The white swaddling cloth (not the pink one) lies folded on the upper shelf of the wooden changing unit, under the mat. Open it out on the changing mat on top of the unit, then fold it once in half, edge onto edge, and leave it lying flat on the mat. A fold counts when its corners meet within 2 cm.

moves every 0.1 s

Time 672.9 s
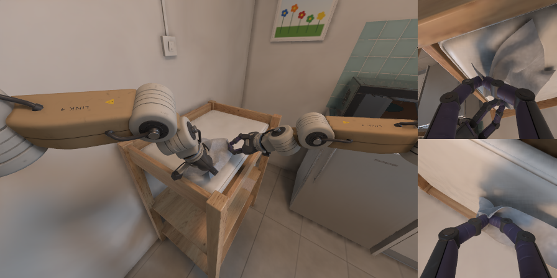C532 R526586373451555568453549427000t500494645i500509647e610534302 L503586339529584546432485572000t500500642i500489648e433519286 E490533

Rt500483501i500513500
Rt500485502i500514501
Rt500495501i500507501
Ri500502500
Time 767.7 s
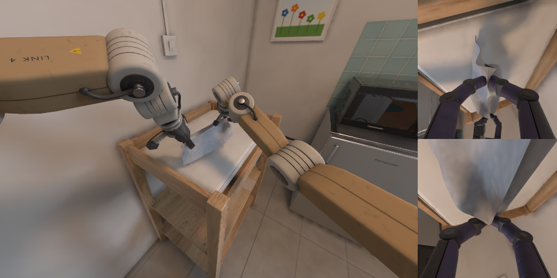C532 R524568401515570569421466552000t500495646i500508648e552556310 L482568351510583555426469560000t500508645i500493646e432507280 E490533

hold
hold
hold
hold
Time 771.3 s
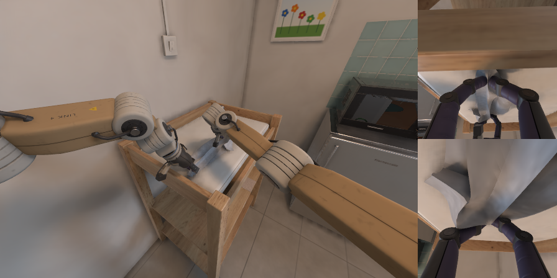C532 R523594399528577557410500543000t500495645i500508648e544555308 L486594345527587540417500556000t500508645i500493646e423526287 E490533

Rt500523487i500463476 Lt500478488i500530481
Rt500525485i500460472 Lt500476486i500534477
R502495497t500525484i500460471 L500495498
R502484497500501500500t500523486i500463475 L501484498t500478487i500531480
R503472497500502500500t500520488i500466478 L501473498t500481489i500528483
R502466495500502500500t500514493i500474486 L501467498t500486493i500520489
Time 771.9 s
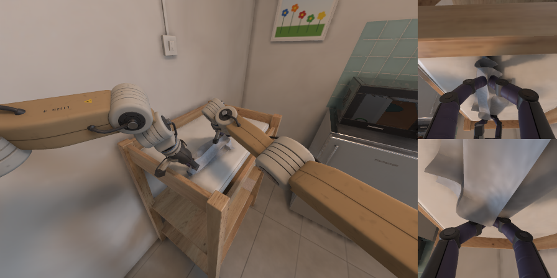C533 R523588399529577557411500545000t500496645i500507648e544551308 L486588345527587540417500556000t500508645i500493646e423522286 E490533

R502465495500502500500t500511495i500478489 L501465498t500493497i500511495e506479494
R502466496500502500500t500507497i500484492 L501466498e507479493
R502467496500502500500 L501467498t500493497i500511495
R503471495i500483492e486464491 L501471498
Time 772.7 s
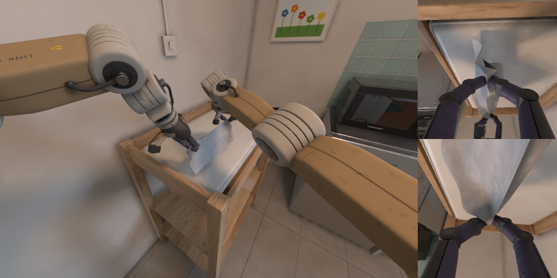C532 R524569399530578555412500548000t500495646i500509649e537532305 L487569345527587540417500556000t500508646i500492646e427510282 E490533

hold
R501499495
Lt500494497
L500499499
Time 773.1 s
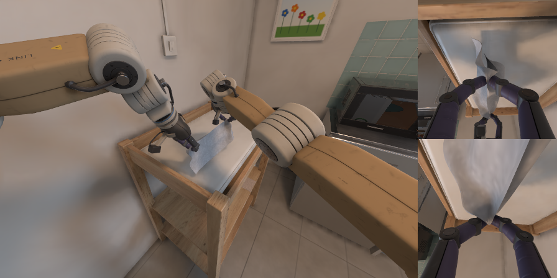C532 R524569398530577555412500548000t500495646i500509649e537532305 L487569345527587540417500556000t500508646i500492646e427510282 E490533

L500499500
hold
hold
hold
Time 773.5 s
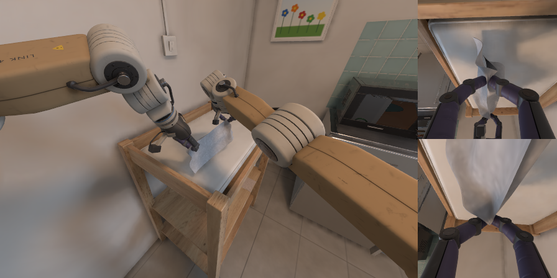C532 R524569398530577555412500548000t500495646i500509649e537532305 L487569345527588540417500556000t500509645i500492646e427510282 E490533

hold
hold
hold
hold
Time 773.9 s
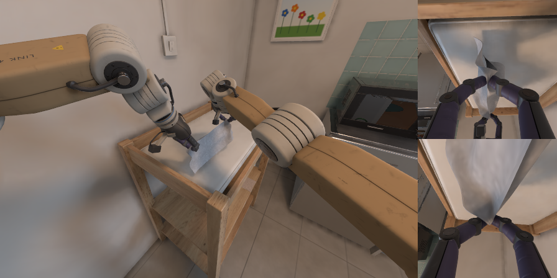C532 R524569398530577555412500548000t500495646i500509649e537532305 L487569345527587540417500556000t500509645i500492646e427510282 E490533

hold
hold
hold
hold
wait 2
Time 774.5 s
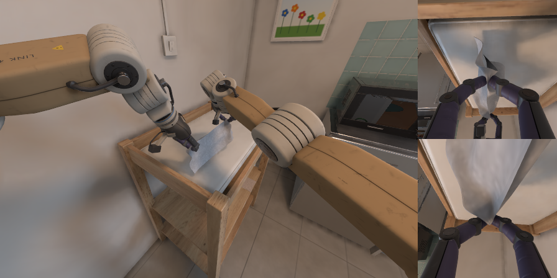C532 R524569398530577555412500548000t500495646i500509649e537532305 L487569345527587540417500556000t500509645i500492646e427510282 E490533

R502506496e505513505
R502512497e504514504
R502514498i500482492e502511502
R501512497t500507497i500484492e503511502
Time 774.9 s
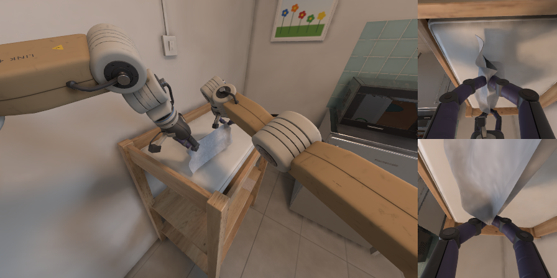C533 R524574399531577555412500548000t500495646i500509649e538537306 L487569345527587540417500556000t500509645i500492646e427510282 E490533

R502507496t500502498i500490494e503509502
Rt500492500i500502497e500504500 Le502501501
Rt500486500i500510498
Rt500486501i500512499
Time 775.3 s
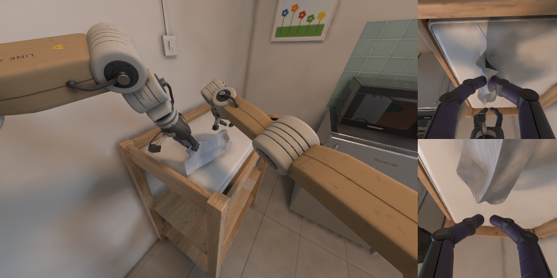C532 R524575399530577555412500548013t500484646i500514646e539539307 L487569345527588540417500556000t500509645i500492646e427510282 E490533

Ri500509501
Rt500497500
Ri500501500
R501497495t500498500i500503500
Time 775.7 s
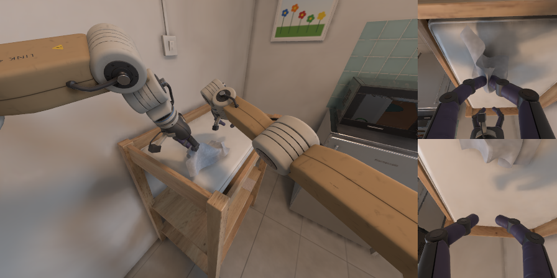C532 R524575399531577555412500548024t500479646i500520647e539539307 L487569345527588540417500556000t500509645i500492646e427510282 E490533

R499487491
R497476486501500500500t500498500
R500473485503497500500
R504473485504493500500
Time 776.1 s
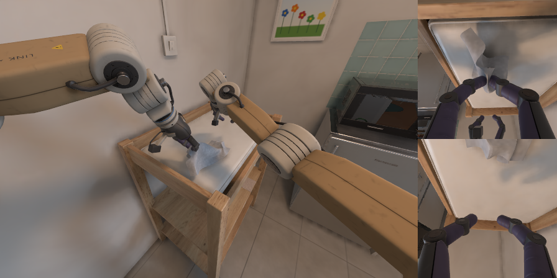C532 R523566395528576559411499545029t500477646i500522647e543544309 L487569345527587540417500556000t500509645i500492646e427510282 E490533

R508478487505490499500
R512486490507488498500
R515492492508486498500
R516494493508486498500
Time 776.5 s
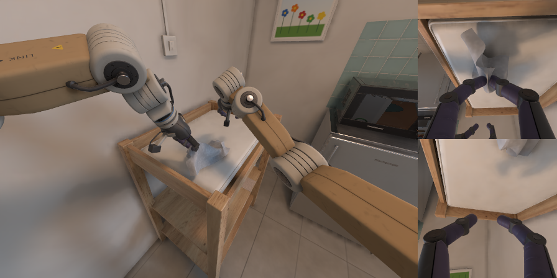C532 R527560391517568571404497527029t500477646i500523647e555558311 L487569345527587540417500556000t500509645i500492646e427510282 E490533

R515494494508486499500
R514494494508485499500
R514494494509485498500
R514493494509486498500
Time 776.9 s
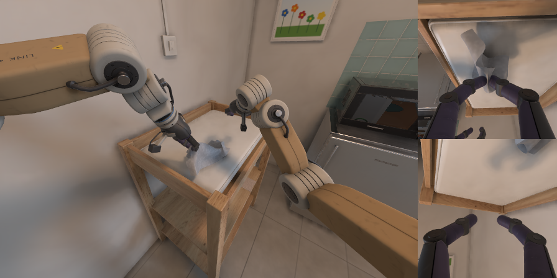C532 R533558389502558581400497504029t500477646i500523647e563571308 L487569345527588540417500556000t500509645i500492646e427510282 E490533

R514493494508487498500
R513493494508487499500
R512494495508488499500
R509495496506491499500
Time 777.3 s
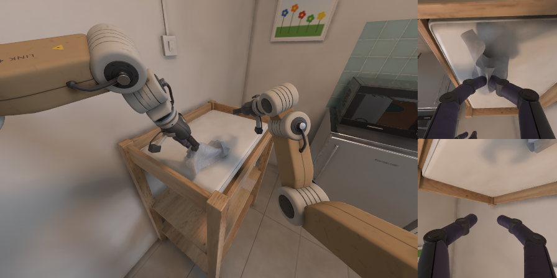C532 R538556388487549586401499485029t500477646i500523647e561581303 L487569345527588540417500556000t500509645i500492646e427510282 E490533

R506497497504494499500
hold
R500498498
hold
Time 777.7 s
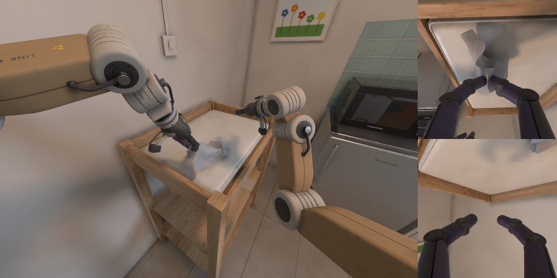C532 R539555387484547587402500482029t500477646i500523647e558583301 L487569345527588540417500556000t500509645i500492646e427510282 E490533

hold
Rt500497500i500503500 L501486503504499498500
R499499497 L502473508507497496500
R495500491502499500500i500503500 L503464512509496494500
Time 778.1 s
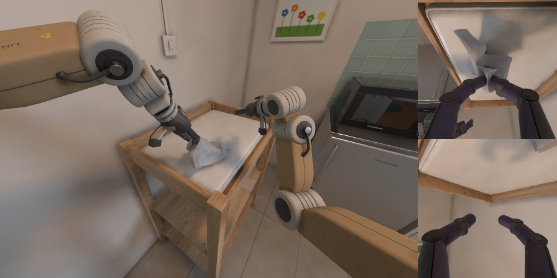C532 R539555387484547587402500482034t500474646i500525647e558583301 L487561348529584547416500554000t500509645i500492646e426509281 E490533

R491502484503498501500 L504460514511495494500
R489503481504497501500 L505459514512495494500
R489503480504497501500 L505458514512495494500
R489504480503497501500 L504458515512494493500
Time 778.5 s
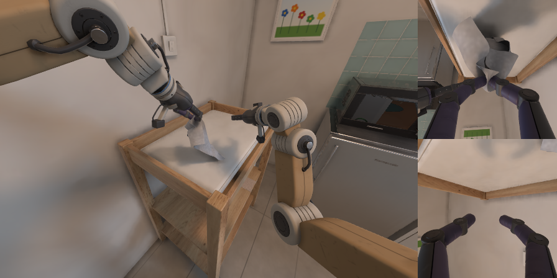C532 R535557380480542588402500478036t500474646i500526647e557589296 L489546355532573560412499548000t500509645i500492646e427504279 E490533

R489504481503497501500 L504458515513494494500
R489503481504497501500 L504458515513495495500t500492497i500511495
R489503481504497501500 L505457516513495495500
R490503481504497501500 L505458516513494494500
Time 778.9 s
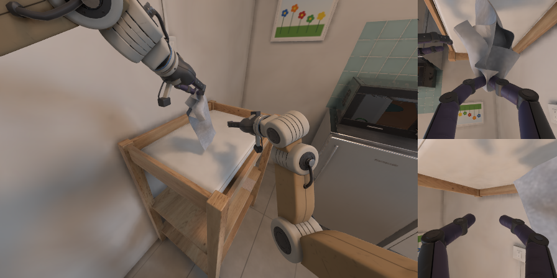C532 R530559371475536590404499474036t500474646i500526647e556595290 L492526363532557576408498539000t500508646i500492646e430500276 E490533

R490503481503497501500 L504459516513494495500t500491496i500514494
R489504481503497501500 L503458516514494495500t500489495i500516492
R488504480504496501500 L504458516514494495500t500488494i500518491
R489504480504496501500 L503460515513494495500t500486493i500520489
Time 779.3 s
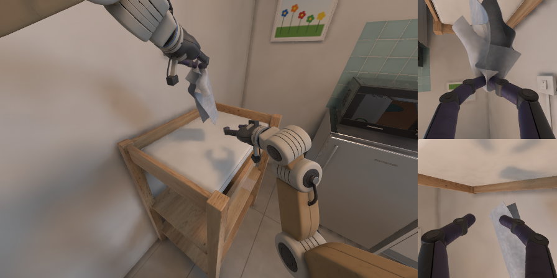C532 R526561364471532590405500470036t500474646i500526647e558601284 L493510370529541587405499532000t500508646i500492646e436497274 E490533

R489503481504497501500 L503462514512495496500t500485492i500522488
R489503482504497501500 L503470511510496496500
R490503484503497501500 L502480507507497497500
R493501489 L500488503504498499500t500487494i500519491
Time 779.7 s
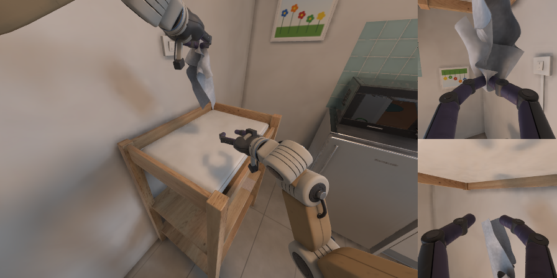C532 R521562357467526591406500466036t500474646i500526647e566604281 L494497376525527593403500526000t500508645i500492646e442497273 E490533

Lt500492497i500512495
Lt500494497i500510496
hold
R499499499
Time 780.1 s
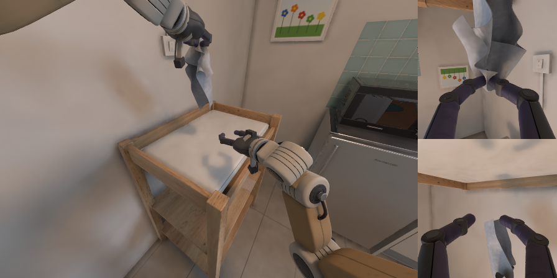C532 R521563356466526590406500465036t500474646i500526647e567604281 L494496377524527593403499525000t500508645i500492646e443497273 E490533

hold
hold
hold
hold
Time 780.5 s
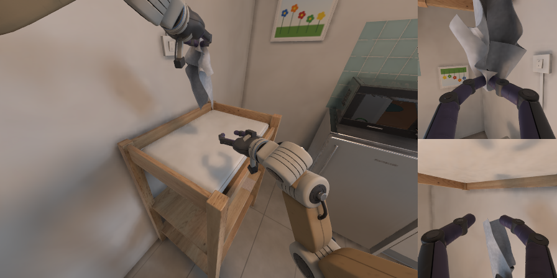C532 R521563356466526590406500465036t500474646i500526647e567604281 L494496377524527593403499525000t500509645i500492646e443497273 E490533

hold
hold
hold
hold
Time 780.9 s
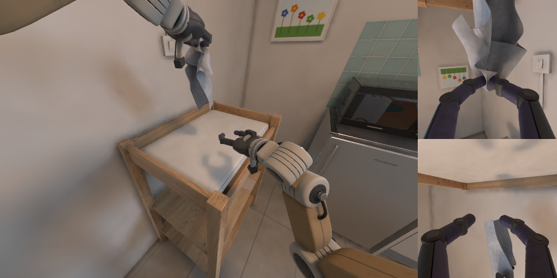C532 R521563356466526590406500465036t500474646i500526647e567604281 L494496377524527593403499525000t500509645i500492646e443497273 E490533

hold
hold
hold
hold
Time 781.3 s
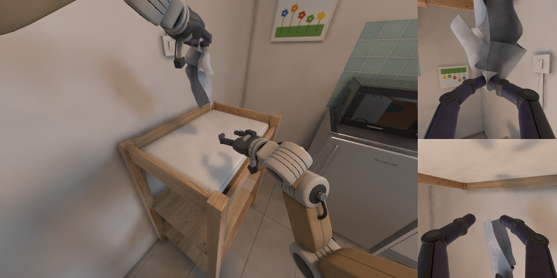C532 R521563356466526590406500465036t500474646i500526647e567604281 L494496377524527593403499525000t500509645i500492646e443497273 E490533

hold
hold
hold
hold
